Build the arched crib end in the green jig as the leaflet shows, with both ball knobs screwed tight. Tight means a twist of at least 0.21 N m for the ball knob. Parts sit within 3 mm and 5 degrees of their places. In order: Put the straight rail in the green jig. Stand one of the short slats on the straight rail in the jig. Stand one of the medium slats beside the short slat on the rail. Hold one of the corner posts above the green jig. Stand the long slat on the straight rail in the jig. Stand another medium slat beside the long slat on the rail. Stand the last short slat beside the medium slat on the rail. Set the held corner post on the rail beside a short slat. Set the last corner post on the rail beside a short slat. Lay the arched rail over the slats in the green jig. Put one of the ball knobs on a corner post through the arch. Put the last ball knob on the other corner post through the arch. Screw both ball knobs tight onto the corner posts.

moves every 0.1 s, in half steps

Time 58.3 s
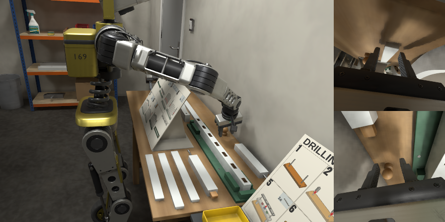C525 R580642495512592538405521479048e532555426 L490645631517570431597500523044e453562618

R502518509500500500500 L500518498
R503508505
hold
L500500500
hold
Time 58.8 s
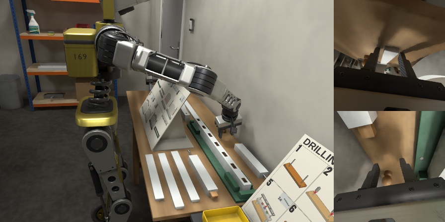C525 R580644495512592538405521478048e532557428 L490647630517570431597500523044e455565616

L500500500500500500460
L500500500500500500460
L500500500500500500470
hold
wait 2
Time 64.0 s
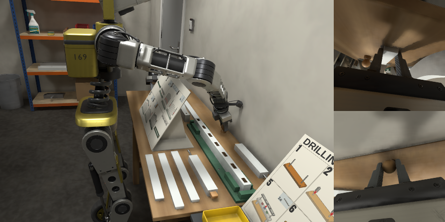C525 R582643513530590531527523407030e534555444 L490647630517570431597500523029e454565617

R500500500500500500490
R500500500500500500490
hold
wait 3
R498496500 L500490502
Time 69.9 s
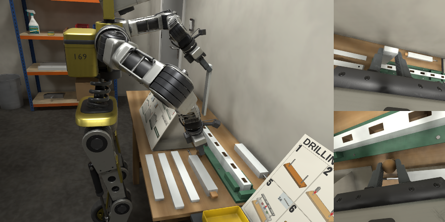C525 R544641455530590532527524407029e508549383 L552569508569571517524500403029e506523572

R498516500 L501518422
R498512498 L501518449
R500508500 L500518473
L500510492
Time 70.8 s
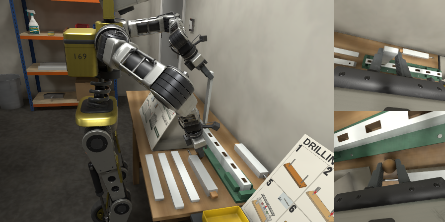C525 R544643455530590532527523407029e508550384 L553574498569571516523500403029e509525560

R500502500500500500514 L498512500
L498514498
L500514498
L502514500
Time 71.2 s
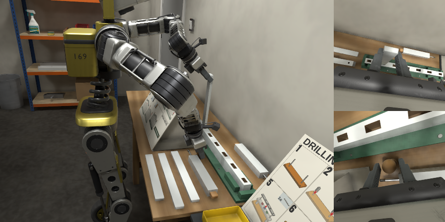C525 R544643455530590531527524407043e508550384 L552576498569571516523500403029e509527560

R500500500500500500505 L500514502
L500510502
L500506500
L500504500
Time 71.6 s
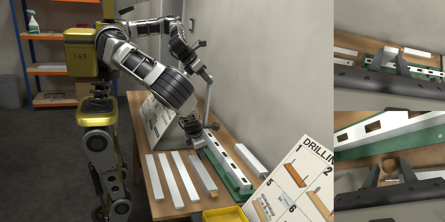C525 R544643455530590531527524407048e508550384 L552579498569571516523500403029e510528560

L500502500
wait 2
L500502500
L500506500
L500514498
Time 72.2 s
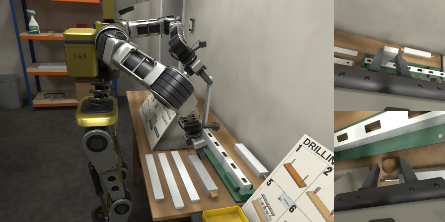C525 R544643455530590531527524407048e508550384 L553580498569571516523500403029e510528560

L500518498
L500516500
L498510502
hold
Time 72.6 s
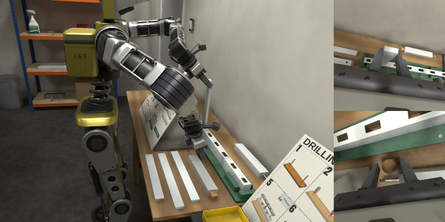C525 R544643455530590531527524407048e508550384 L552583498569571516523500403029e510530560

hold
hold
L500502500
L500504498
L500508498
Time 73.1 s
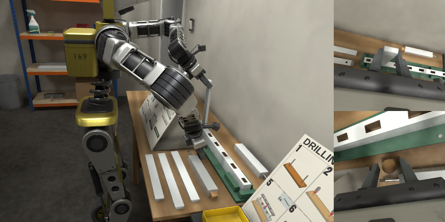C525 R544643455530590531527523407048e508550384 L552583498569571516523500403029e510530559

L500508498
L500510500
L500510500
L500508500
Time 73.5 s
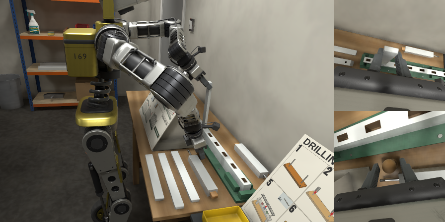C525 R544643455530590531527523407048e508550384 L552585498569570517523500403029e510531559

L500508500
L500510500
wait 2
R500500500 L500508500
L500506500
L500502500
L500496500
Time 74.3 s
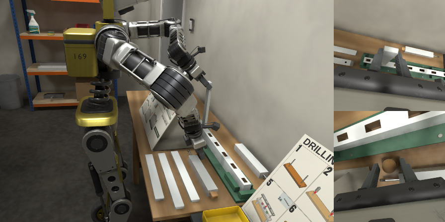C525 R544643455530590531527523407048e508550384 L552585498569570517523500403029e510531559

L500494500
hold
L498496500
hold
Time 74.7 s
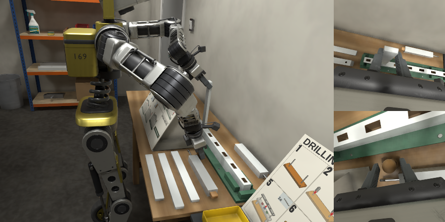C525 R544643455530590532527524407048e508550384 L552584498569570516523500403029e510531559

hold
L500500500500500502500
hold
hold
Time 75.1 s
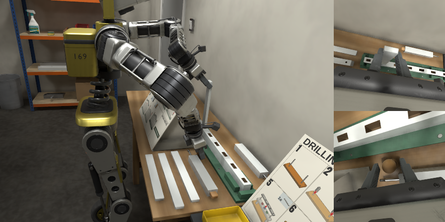C525 R544643455530590531527524407048e508550384 L553584498569571516523500403029e510531559

L500496500
L500490500
L500482500
L500478500
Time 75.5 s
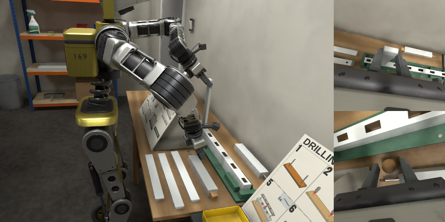C525 R544643455530590531527524407048e508550384 L553582498569571516523500403029e510530559

L500480500
L500486500
L500492500
hold
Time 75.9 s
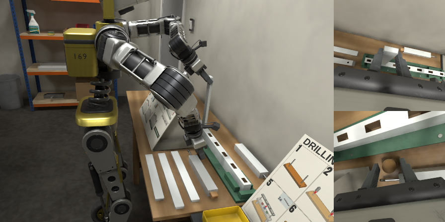C525 R544643455530590531527524407048e508550384 L553579498568571516523500403029e510528560

hold
L500502500
L500506500
L500512500
L500516500
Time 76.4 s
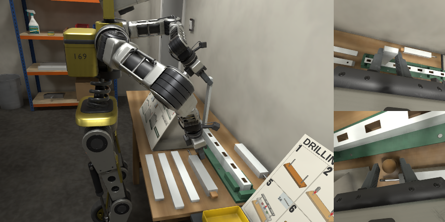C525 R544643455530590531527524407048e508550384 L553580498569571516523500403029e510529560

L500520500
L500520500
L500518500
L500514500
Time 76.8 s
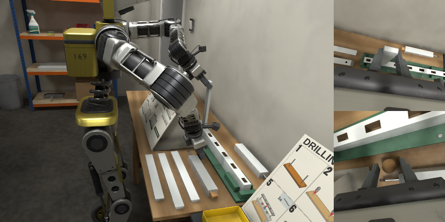C525 R544643455530590531527524407048e508550384 L553584498569571516523500403029e510531559

L500512500
L500512500
L500514500
L500516500
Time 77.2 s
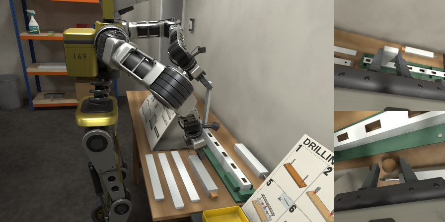C525 R544643455531590531527523407048e508550384 L553585498569570517523500403029e510532559

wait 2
L500514500
hold
L500510500
L500508502
L498504500e500494502
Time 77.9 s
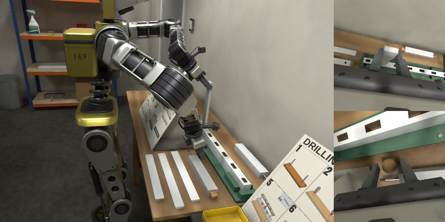C525 R544643455530590532527524407048e508550384 L553585498570570517523500403029e510532559

L498502500
L498500500
L500498502
hold
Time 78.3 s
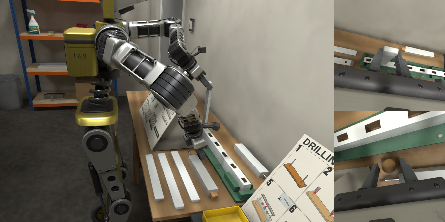C525 R544643455530590531527524407048e508550384 L553585498569571516523500403029e510531559

hold
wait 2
L498500500
L498502498
hold
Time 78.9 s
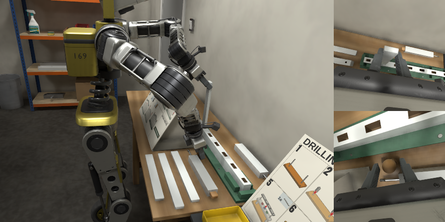C525 R544643455530590531527523407048e508550384 L553585498569571516523500403029e510531559

hold
L500502500
hold
hold
L500502500500500500519
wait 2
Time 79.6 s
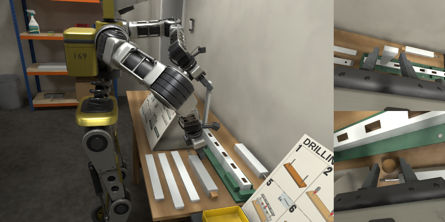C525 R544643455530590531527523407048e508550384 L553585498569571517523500403048e510531559

hold
hold
hold
hold
R498492498 L492490498
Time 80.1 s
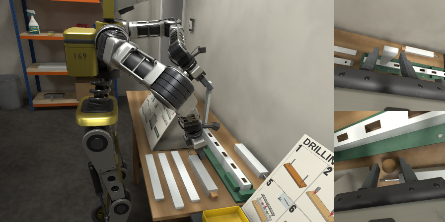C525 R544643455530590532527524407048e508550384 L553585498569571517523500403048e510531559

R495480495500500500505 L484478497500500500505
R492464490500504500500 L474462498498498502500
R493452486502508502500 L469452503497496503500
R503444486503512503497 L471454518493492505500
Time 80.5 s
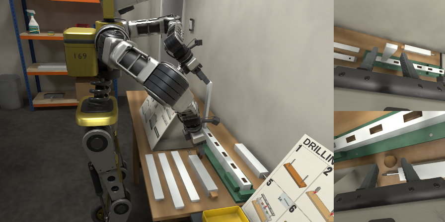C525 R543635453531590531523525406052e504547381 L547577498567572516525499403053e510527560

R511442488503514503500 L478462536486488507500
R517444489503518505500 L484470554481484512500
R522448493503522505500 L489474565476482515505
R526456494505526505500 L493480568476480517500
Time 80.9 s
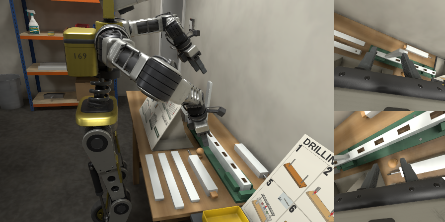C525 R547623451533590529509527404050e500543377 L544570510559580512537487408058e506526573

R528464496505526505500 L495482569476478517500
R528472494505526505500 L495480567474478517500
R530476496505526505500 L495476569474478517500e460504571
R529478498505528505500 L495478569476480517500
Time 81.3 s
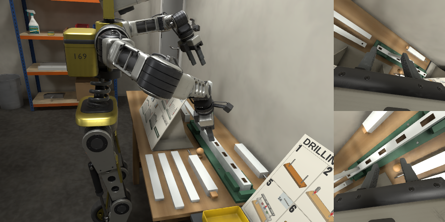C525 R552618450534590526491531405050e500541377 L543566522548587506551477417058e499528589

R529478498505528505500 L497482569476480515505
R529476498505526505500 L497494569474478517500
R529476498505526505500 L497506567474478517500
R529478498505526505500 L498520563476478517497
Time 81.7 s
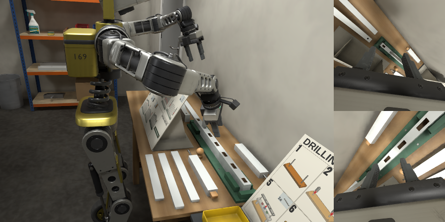C525 R559612450535591522469534411050e503541379 L542565539536593494568469434063e489532602

R530478496505526505500 L499534561476480517500
R530476496505526505500 L501542562476480515500
R529476498505526505500e516486512 L500544564474478515500e472522523
R529480498505526505500 L500546564474478517500
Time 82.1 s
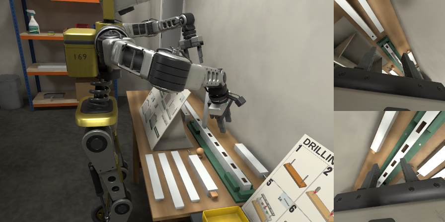C525 R565607449536592519451535420050e506539381 L542574552527595481581468452060e479539610

R530484496503526505500 L498546565474480515500
R529490498505526505500 L496544565474480515500
R531494501505526505500 L498542563474478517500
R533502501505526507500 L498542563476478517500
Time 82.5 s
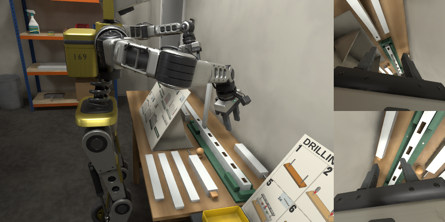C525 R571605449535592516437536431050e510538384 L541582564520593468590469469060e468545616

R534506502505526505503 L498544565476478515504
R533508499505526505500 L498542563474480515500
R533508499505526505496 L498540563474480517497
R533510499505526505500 L501542562476478517500
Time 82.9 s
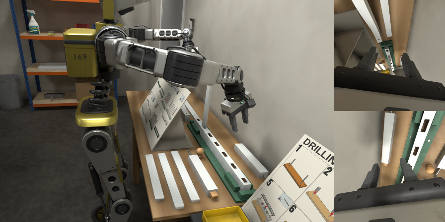C525 R579607449533593512422535448049e514538389 L541592579515586452597478491061e462549618

R533512499505526505500 L500544564476478515500
R533510499505526505500 L500542564476480515500
R533510499503526505500 L503540562476480515500
R533512501505526505500 L503540560474478517500
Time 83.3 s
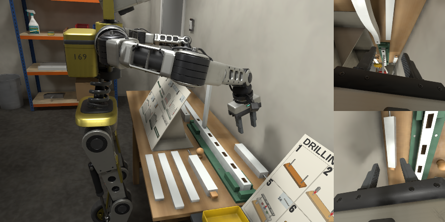C525 R586609449531595508412532466049e519539394 L541601593514578439599490510061e461553618

R531510501505526503503 L503540558476480515504
R523506499503520503500 L502530546481484512500
R515506499502512502496 L502518529488490508497
L501508515495494505500
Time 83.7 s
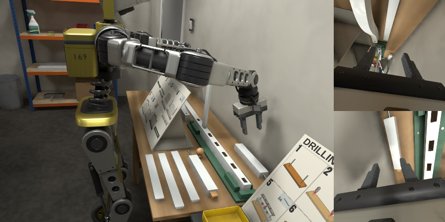C525 R591611449530595507408531478049e522541398 L541606601515571431598499520062e466557615

R502502498500502500500
hold
hold
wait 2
R500502500 L500504500
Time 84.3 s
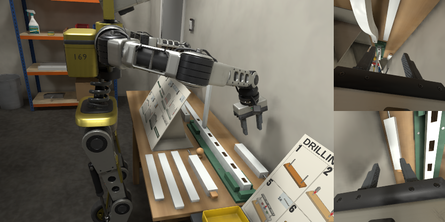C525 R591611449530595507407531478049e522541398 L541607601515571431598500521062e466557615

R500516500e500510500 L500516500e500514500
R500534500e500526500 L500534500e500530500
R500546500e500540500 L502548500e500542500
R500552500e500548500 L502554500e502548498
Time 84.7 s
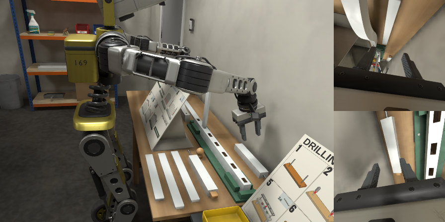C525 R591619449530595507407531478049e522546398 L542615602515571431598500521062e466562615

R500552500e500550500 L500552500e500548498
R500546500e500546500 L500544500e498544500
R500542500e500542500 L500542500e498544502
R500536500e500542500 L500536500e498542502
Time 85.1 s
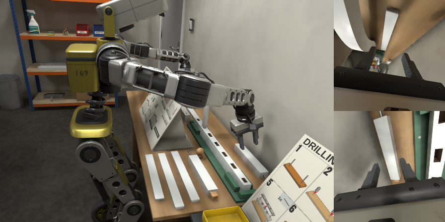C525 R591628449530595507407531478049e522556398 L542624601515571431598500521062e467572615

R500524500e498532498 L500524500e497532503
hold
R500500500
hold
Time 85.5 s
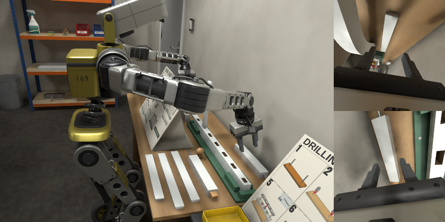C525 R591631449530595507408531478049e522560398 L542626601515571431598500521062e466576615

hold
hold
R502508500 L500510500
R504514501 L500520500
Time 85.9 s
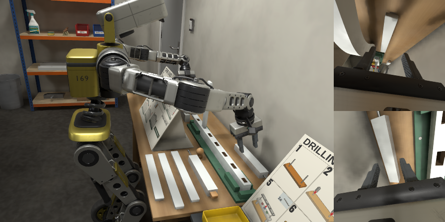C525 R591632449530595507407531478049e522560398 L542628602515571431598500521062e467577615

R507524504 L500534502
R509532504 L498544502
R510536502 L498550502
R510534502 L500550502
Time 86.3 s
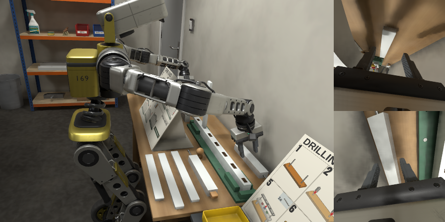C525 R593638449530595507407531478049e524563401 L541637602515571431598500521062e468580613

R509528504 L502542500
R510524502 L500534500
R506522499 L500528500
R506520501 L500526500
